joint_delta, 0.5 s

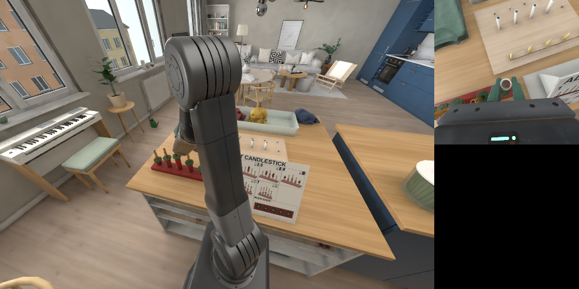R joints -49 27 112 -52 37 -76, 462 235 231, 52 -13 -85, -24 -97 0, 21. Torso joints 544. Base. Head 15 40. Camera -87 23 755, 74 19 -64, 25 -97 0

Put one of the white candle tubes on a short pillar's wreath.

R466529515458481573492 B500500500 E499500
